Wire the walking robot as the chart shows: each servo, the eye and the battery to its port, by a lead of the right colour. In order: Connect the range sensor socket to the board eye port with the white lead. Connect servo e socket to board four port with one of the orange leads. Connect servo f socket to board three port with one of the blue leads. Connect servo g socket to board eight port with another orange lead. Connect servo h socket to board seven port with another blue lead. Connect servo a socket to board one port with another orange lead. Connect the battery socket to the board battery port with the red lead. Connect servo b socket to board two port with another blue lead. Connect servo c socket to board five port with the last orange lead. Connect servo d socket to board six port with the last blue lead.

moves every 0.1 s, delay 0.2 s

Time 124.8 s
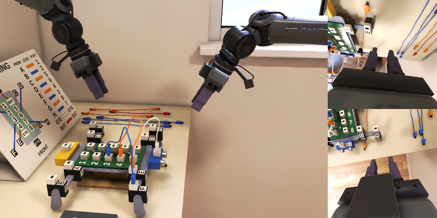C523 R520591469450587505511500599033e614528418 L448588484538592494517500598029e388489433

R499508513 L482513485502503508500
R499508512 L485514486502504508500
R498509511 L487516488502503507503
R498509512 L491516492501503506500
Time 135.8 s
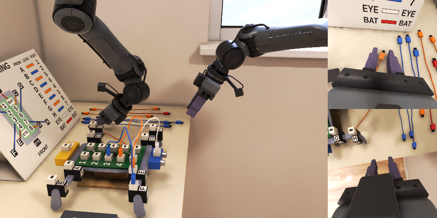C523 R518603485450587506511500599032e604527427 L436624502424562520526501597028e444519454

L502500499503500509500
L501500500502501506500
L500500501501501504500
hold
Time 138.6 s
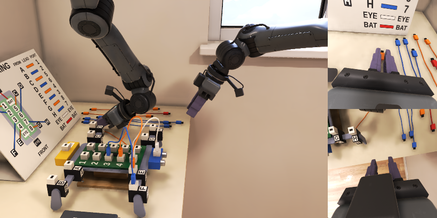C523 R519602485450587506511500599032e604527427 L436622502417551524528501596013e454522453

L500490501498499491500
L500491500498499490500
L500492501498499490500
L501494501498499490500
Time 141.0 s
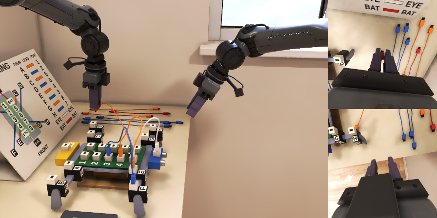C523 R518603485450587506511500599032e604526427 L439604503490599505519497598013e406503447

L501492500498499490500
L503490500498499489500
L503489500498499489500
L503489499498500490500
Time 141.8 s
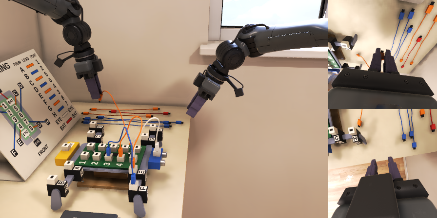C523 R518603485450587506511500599032e604526427 L442595503521598498516498599013e400499443

L511484499498499489500
L512483499498499490500
L512482498498499490500
L511481497498499491500
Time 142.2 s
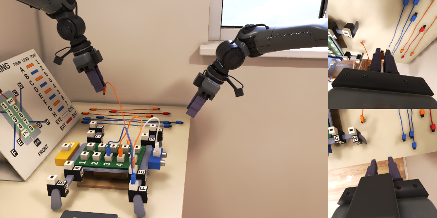C523 R518602485450587506511500599032e604526427 L447588502536593496514499599013e398497442

L512480498498500493500
L515480498499500496500
L518479498
L521478496
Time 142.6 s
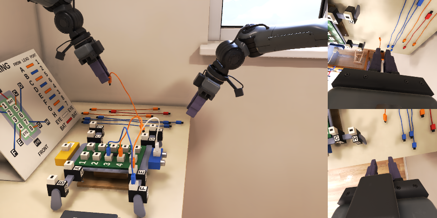C523 R518602485450587506511500599032e604526427 L452579501547588494513500599013e396496441

L524477496e498492504
L526479496
L527481496e501494506
L527483495
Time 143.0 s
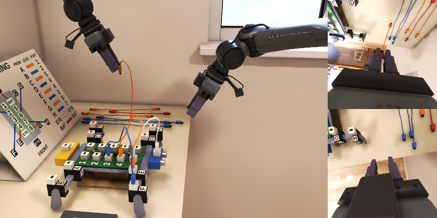C523 R518602485450587506511500599032e604526427 L462569500547588494513500599013e395493441

L525484494
L526486494e504497508
L526487495
L524489497
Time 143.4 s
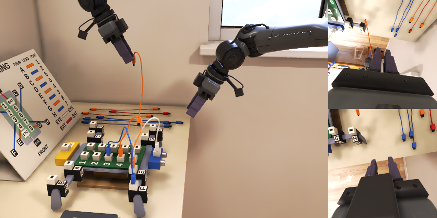C523 R518603485450587506511500599032e604526427 L473562497547588494513500599013e396492443

L522491497
L516494498
L509497498
hold
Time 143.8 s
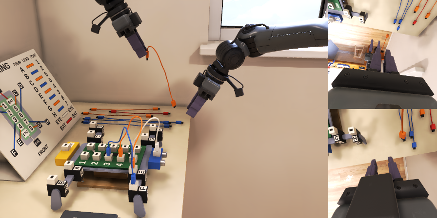C523 R518603485450587506511500599032e604526427 L484558496547588494513500599013e399492447

hold
L500500500
hold
hold
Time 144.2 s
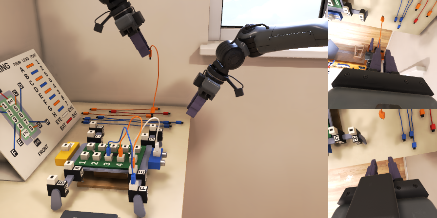C523 R518602485450587506511500599032e604526427 L485557495547588494513500599013e400493448

hold
hold
hold
hold
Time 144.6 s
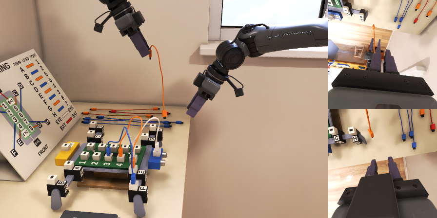C523 R518602485450587506511500599032e604526427 L485557495547588494513500599013e400493448

hold
hold
hold
hold
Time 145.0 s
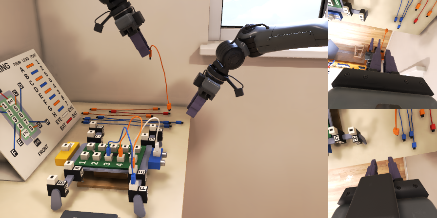C523 R518602485450587506511500599032e604526427 L485557495548588494513500599013e400493448

hold
hold
hold
hold
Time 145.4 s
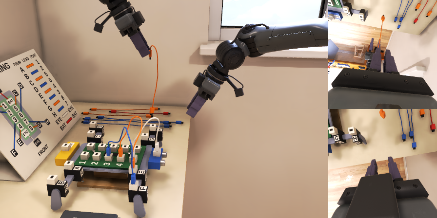C523 R518602485450587506511500599032e604526427 L485557495548588494513500599013e400493448

hold
hold
hold
hold
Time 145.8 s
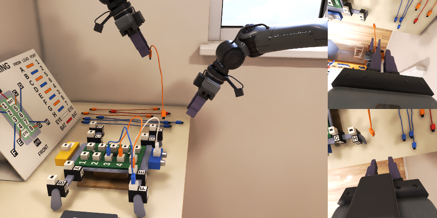C523 R518602485450587506511500599032e604526427 L485557495548588494513500599013e400493448

hold
hold
hold
hold
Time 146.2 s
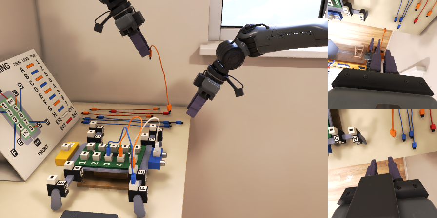C523 R518602485450587506511500599032e604526427 L485557495547588494513500599013e400493448

hold
hold
hold
hold
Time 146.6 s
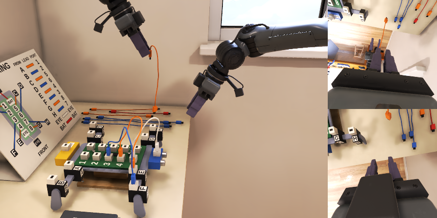C523 R518602485450587506511500599032e604526427 L485557495548588494513500599013e400493448

hold
hold
hold
hold
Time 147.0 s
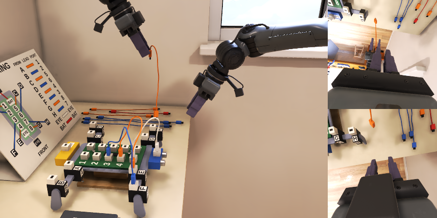C523 R518602485450587506511500599032e604526427 L485557495548588494513500599013e400493448

hold
hold
hold
hold
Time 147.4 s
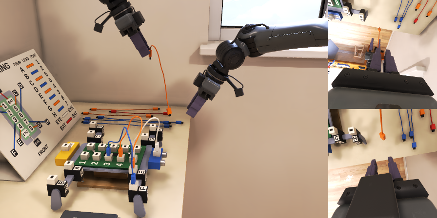C523 R518602485450587506511500599032e604526427 L485557495548588494513500599013e400493448

hold
hold
hold
hold
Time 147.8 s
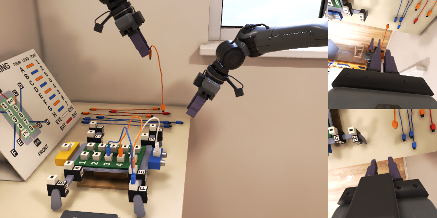C523 R518602485450587506511500599032e604526427 L485557495548588494513500599013e400493448

hold
hold
hold
hold
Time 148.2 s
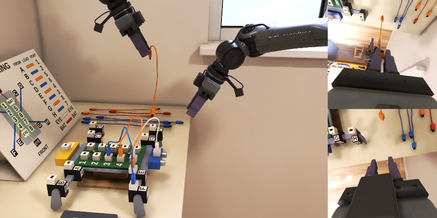C523 R518602485450587506511500599032e604526427 L485557495548588494513500599013e400493448

hold
hold
hold
hold
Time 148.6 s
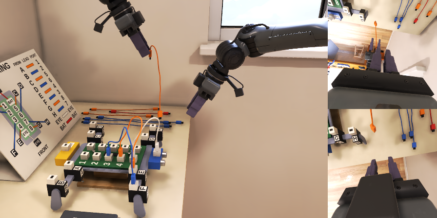C523 R518602485450587506511500599032e604526427 L485557495548588494513500599013e400493448

hold
hold
hold
hold
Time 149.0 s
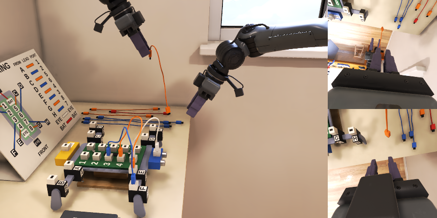C523 R518602485450587506511500599032e604526427 L485557495548588494513500599013e400493448

hold
hold
hold
hold
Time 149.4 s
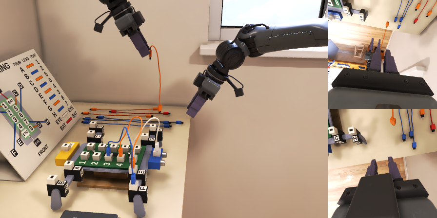C523 R518602485450587506511500599032e604526427 L485557495548588494513500599013e400493448

hold
hold
hold
hold
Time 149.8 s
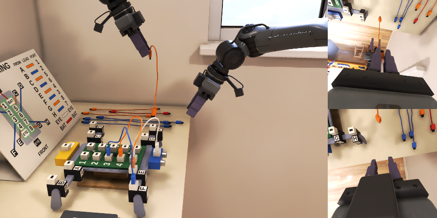C523 R518602485450587506511500599032e604526427 L485557495548588494513500599013e400493448

hold
hold
hold
hold
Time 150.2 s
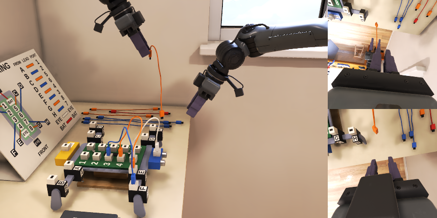C523 R518602485450587506511500599032e604526427 L485557495548588494513500599013e400493448

hold
hold
hold
hold
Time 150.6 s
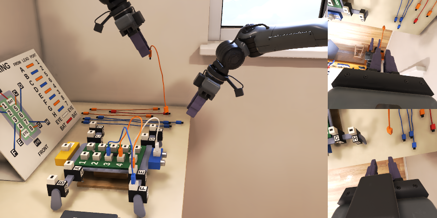C523 R518602485450587506511500599032e604526427 L485557495548588494513500599013e400493448

hold
hold
hold
hold
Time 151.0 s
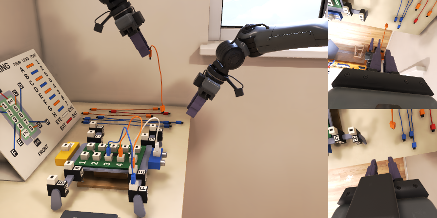C523 R518602485450587506511500599032e604526427 L485557495548588494513500599013e400493448

hold
hold
hold
hold
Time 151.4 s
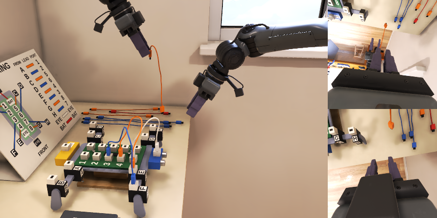C523 R518602485450587506511500599032e604526427 L485557495548588494513500599013e400493448

hold
hold
hold
hold
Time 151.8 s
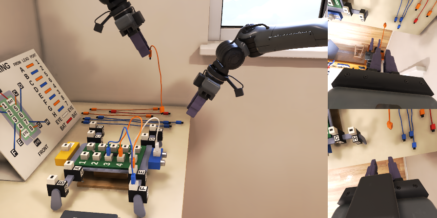C523 R518602485450587506511500599032e604526427 L485557495548588494513500599013e400493448

hold
hold
hold
hold
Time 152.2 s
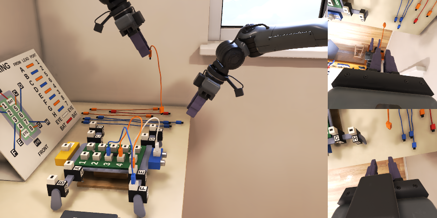C523 R518602485450587506511500599032e604526427 L485557495548588494513500599013e400493448

hold
hold
hold
hold
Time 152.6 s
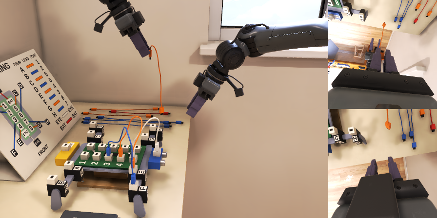C523 R518602485450587506511500599032e604526427 L485557495548588494513500599013e400493448

hold
hold
hold
hold
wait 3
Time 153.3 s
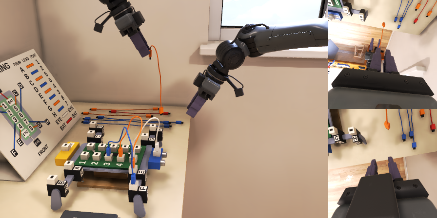C523 R518602485450587506511500599032e604526427 L485557495548588494513500599013e400493448

hold
hold
hold
hold
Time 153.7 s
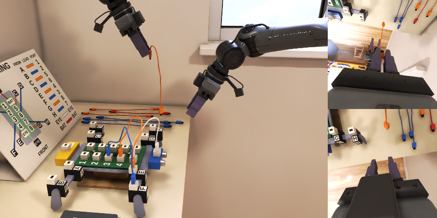C523 R518602485450587506511500599032e604526427 L485557495548588494513500599013e400493448

hold
hold
hold
hold
hold
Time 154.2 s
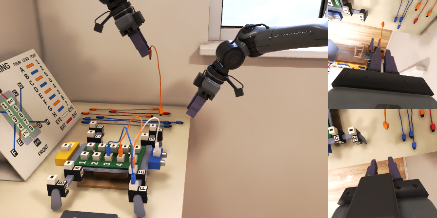C523 R518602485450587506511500599032e604526427 L485557495548588494513500599013e400493448

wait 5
R500500499500501500500
R500500499500503500500
R500500499500504500500
R499501498500506500500
R499501498500507499500
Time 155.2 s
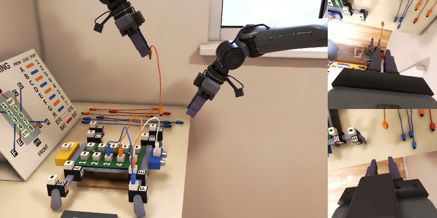C523 R518602485450587507513500599032e604527426 L485557495548588494513500599013e400493448

R498501498500508500500 L500500500
R497501499500509500500
R496501499500509500500
R495501499501509500500
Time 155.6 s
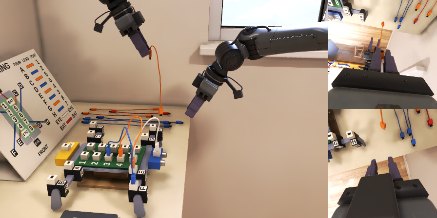C523 R518603484452587512523500597032e605528423 L485557495547588494513500599013e400493448

R494501499501509500504
R494501500500509500500
R493501501500508500500
R493501501501508500500
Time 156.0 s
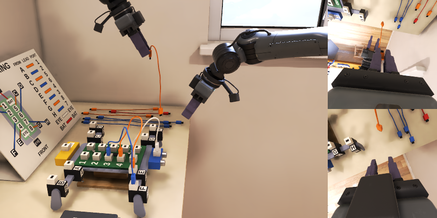C523 R516603484454587519536499593032e604531419 L485557495548588494513500599013e400493448

R493501500501509500497
R492501500500509500500
R492501502500509500500
R492501502501509499500
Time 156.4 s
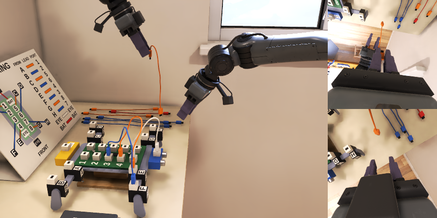C523 R513604484457587525548499587036e602533416 L485557495548588494513500599013e400493448

R491501501501508499500
R490501502500508500500
R491501502500509500500
R491502502501509500500
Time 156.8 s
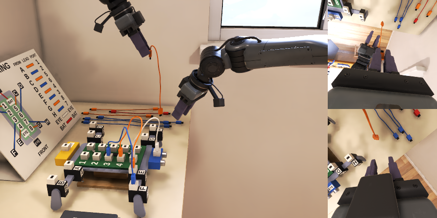C523 R509604485461587531559498580033e598534414 L485557495547588494513500599013e400493448

R490502501501509500500
R490501502500509500500
R489501503500508500500
R489501504501507500500
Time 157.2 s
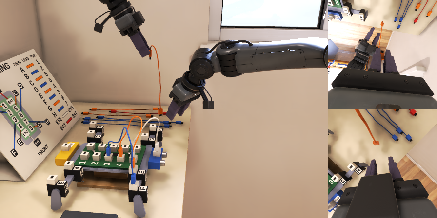C523 R505605486466587536570498571033e594535413 L485557495547588494513500599013e400493448

R489501505501505500500
R488501510500503500500
R488501515
R490500514
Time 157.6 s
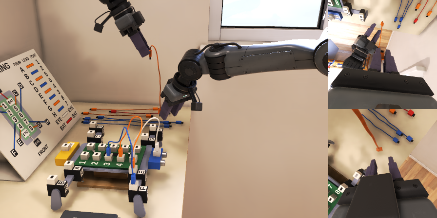C523 R500605487469586540577498564033e589535414 L485557495547588494513500599013e400493448

R494500508
R498501503
hold
hold
